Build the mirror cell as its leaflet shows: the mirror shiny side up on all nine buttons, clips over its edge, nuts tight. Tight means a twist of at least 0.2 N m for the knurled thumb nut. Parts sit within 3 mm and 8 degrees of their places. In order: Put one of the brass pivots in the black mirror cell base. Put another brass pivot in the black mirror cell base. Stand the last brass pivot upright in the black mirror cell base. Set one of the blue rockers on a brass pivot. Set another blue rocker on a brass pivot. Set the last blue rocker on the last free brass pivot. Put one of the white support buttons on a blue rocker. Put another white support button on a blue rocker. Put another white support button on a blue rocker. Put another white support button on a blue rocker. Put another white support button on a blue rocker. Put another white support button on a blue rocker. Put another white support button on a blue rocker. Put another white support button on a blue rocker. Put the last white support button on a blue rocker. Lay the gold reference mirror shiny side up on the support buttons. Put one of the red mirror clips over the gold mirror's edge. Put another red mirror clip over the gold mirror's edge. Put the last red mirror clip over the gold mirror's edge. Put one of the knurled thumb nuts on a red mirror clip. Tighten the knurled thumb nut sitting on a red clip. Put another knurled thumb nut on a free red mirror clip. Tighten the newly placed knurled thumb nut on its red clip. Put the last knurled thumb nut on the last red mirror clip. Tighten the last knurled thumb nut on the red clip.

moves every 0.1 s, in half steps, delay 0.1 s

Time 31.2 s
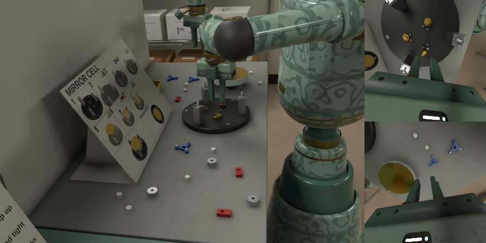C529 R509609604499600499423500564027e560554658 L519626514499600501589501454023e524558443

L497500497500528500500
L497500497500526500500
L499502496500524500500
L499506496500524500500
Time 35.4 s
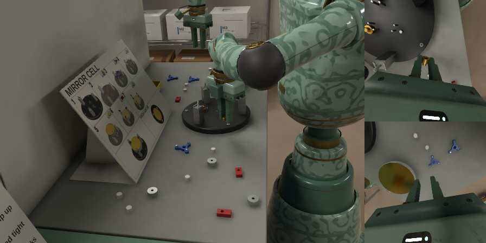C529 R509609604499600499423500564027e560554658 L525635492499600502563502423017e535568421

L523538443
L513534466
L506526485
L502520496
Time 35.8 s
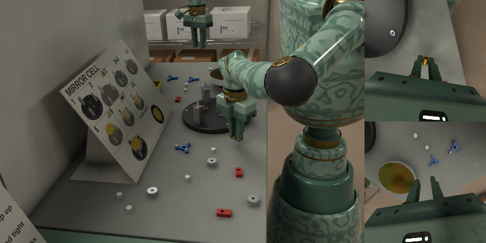C529 R509609604499600499423500564027e560554658 L530643479500600502563502423017e546572410

L501514502
L500512500
hold
L502502499
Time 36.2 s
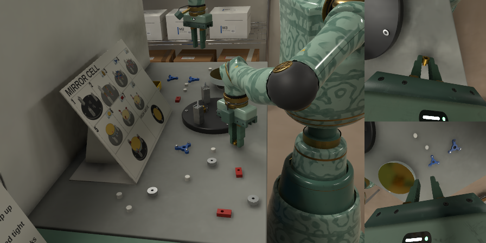C529 R509609604499600499423500564027e560554658 L530646479500600501563501423017e546574410

hold
hold
L501500502500500500514
L501500502500500500513
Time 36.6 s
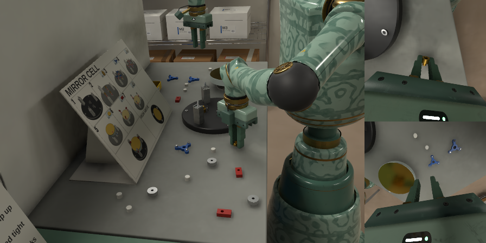C529 R509609604499600499423500564027e560554658 L530647479500600502563501423022e546574410

hold
hold
L500498500
L499490498
L500478497
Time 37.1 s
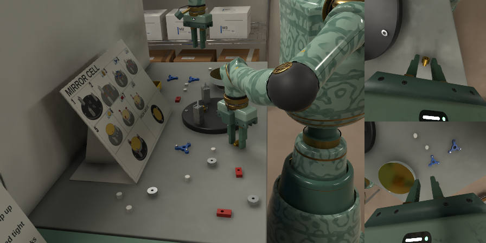C529 R509609604499600499423500564027e560554658 L530647479500600501563501423030e546574410

L502460499
L503448500
L503454500
L501470502
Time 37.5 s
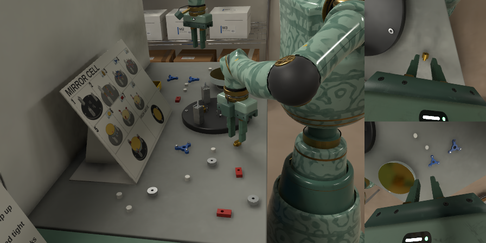C529 R509609604499600499423500564027e560554658 L530639479499600502563502423030e546570409

L500484500
hold
hold
hold
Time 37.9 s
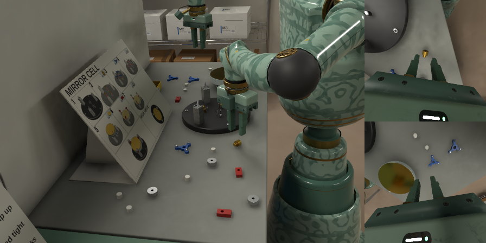C529 R508609604499600499423500564027e560554658 L530635479500600502563501423030e546567409

L501500502503500495500
L503500500508500491500
L502500499513500484500
L502502499516500482500
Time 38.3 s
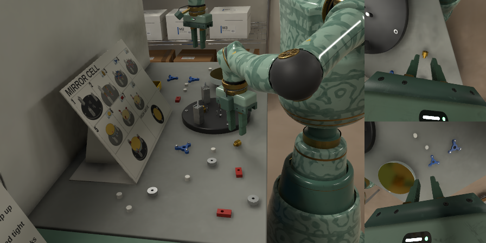C529 R508609604499600499423500564027e560554658 L530635479504600505563501423030e547567408

L501502502518500480500
L501502502516500479500
L501500502516500479500
L503500500516500479500
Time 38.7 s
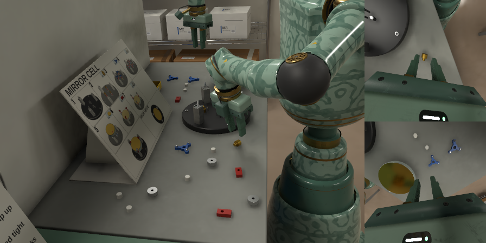C529 R509609604499600499423500564027e560554658 L530636479519597517563501423030e550569406

L503500500518500480500
L503500500518500480504
L503500500516500479500
L502500499516500479497
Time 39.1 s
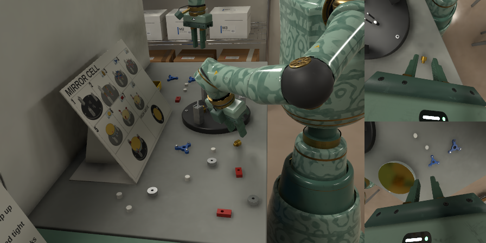C529 R509609604499600499423500564027e560554658 L530636479533590528564501423034e551570405

L500498500515500480500
L501498502515500480500
L501498502518500480500
L500496500518500480500
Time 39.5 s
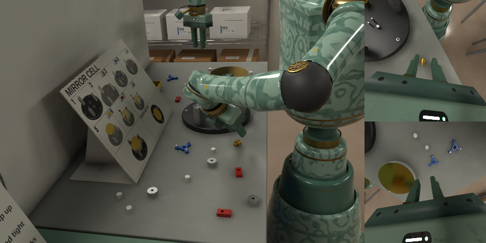C529 R509609604499600499423499564027e560554658 L530635478546580538564500423031e551573406

L500498500514500483500
L500498500510500487500
hold
hold
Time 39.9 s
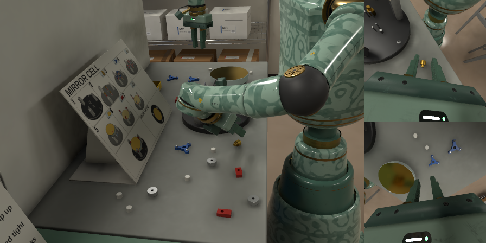C529 R508609604499600499423500564027e560554658 L530635478554571545564500423031e550575407

hold
hold
L500510500
L498520501
L501528502
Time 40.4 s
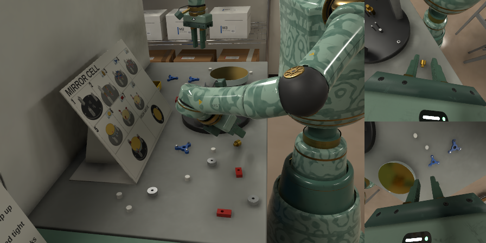C529 R509609604499600499423500564027e560554658 L530636478555571545564500423031e550575408

L503530500
L502528499
L499522498500500500500
L500518500
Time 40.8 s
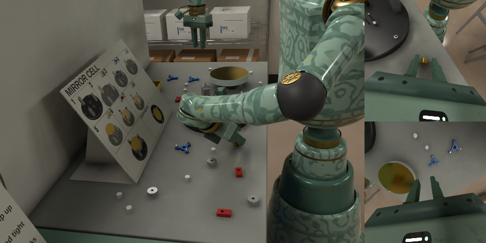C529 R509609604499600499423500564027e560554658 L530642478555571545564500423031e550579409

L502514499
L502508499
L500502500
hold
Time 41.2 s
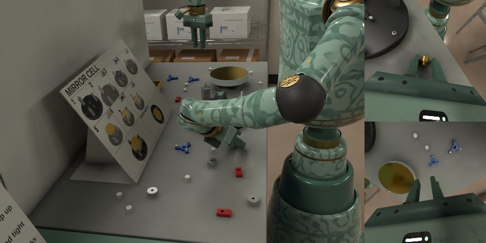C529 R509609604499600499423500564027e560554658 L530645478555570545564500423031e550580410

L500500500500500500469
hold
hold
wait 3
L500488500
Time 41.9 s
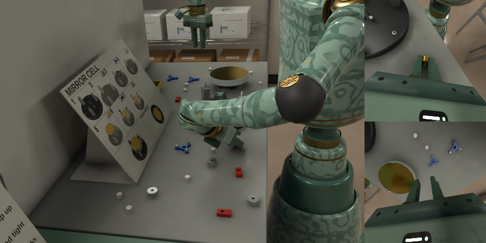C529 R509609604499600499423500564027e560554658 L530645478555570545564500423017e550580410

L500476500
L500470500497498505500
L501472502490494510500
L501480502479488522500
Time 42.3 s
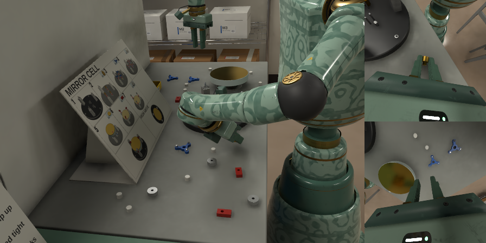C529 R508609604499600499423500564027e560554658 L530640478552573544564500424017e550578409

L500490503470482533500
L501498502464476538500
L502498499458474540500
L502498499452474539500
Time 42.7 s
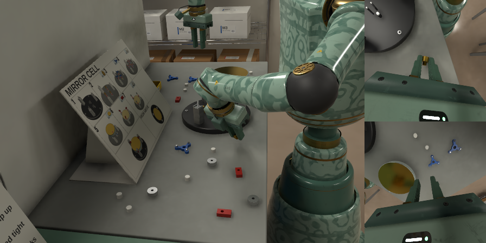C529 R509609604499600499423500564027e560554658 L530639479528591531575500434017e553573404

L500498500451472538500
L498500501448472535500
L500500500447472533500
L500500500445472530500
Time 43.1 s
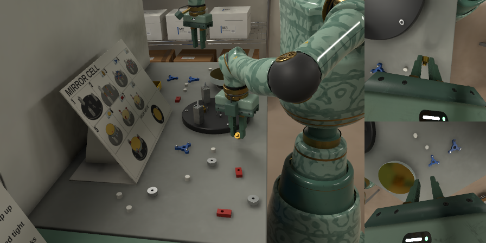C529 R509609604499600499423499564027e560554658 L530639480499600499586500449017e546569409

L499498498442472527500
L499500498439472524500
L500500497441474520500
L500500497447476518500
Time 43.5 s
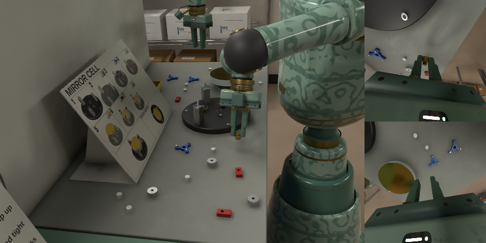C529 R508609604499600499423499564027e560554658 L530640480484589458594501467017e528562433

L502504499455480514500
L503510500468486508500
L503516503481492502500
L501520502493496501500
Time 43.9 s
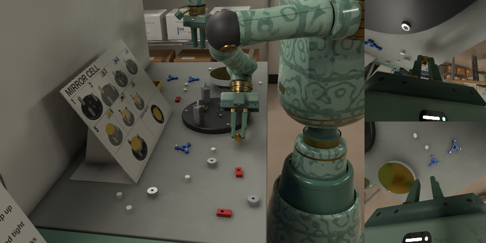C529 R508609605499600499423499564027e560554658 L530642480484573433598502479017e520558459

L503520500497498500500
L503514500
L502510499
L500506500
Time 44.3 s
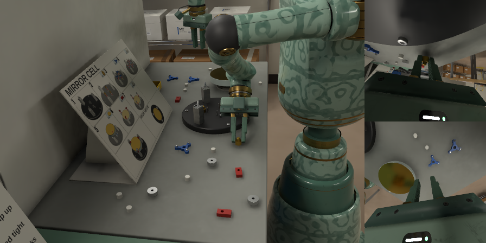C529 R508609604499600499423500564027e560554658 L530646480485571431598501480017e520561463

hold
hold
hold
L502500499500500500514
L502500499500500500513
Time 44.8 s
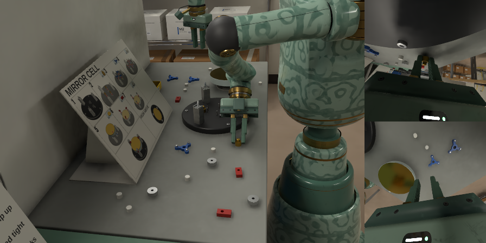C529 R509609605499600499423500564027e560554658 L530647480485571431598501480017e520562463

hold
hold
L500492500
L500480500
L500468500507500499500
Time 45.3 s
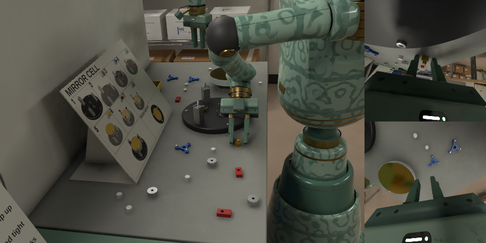C529 R508609604499600499423500564027e560554658 L530646480485571431598501480030e520562463

L500460500519500498500
L500464497533500493505
L500480497548498489500e531504361
L502494499559498487500e554534336
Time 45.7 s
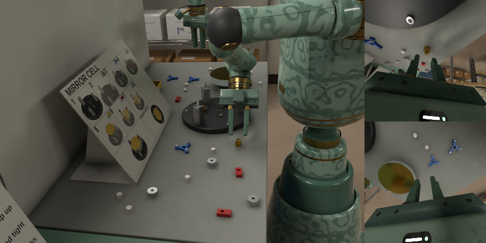C529 R508609605499600499423500564027e560554658 L530639480486580441598502480034e521555453

L502498499562500488500
L502498499558500489500
L500500500551500489500
L500500500539500494503
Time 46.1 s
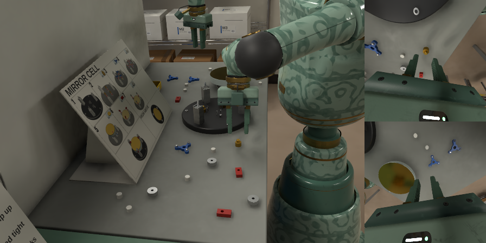C529 R509609604499600499423500564027e560554658 L530637480495598479598501481035e535563421

L500500500526500497500
L501500502516500497496
hold
L500500500
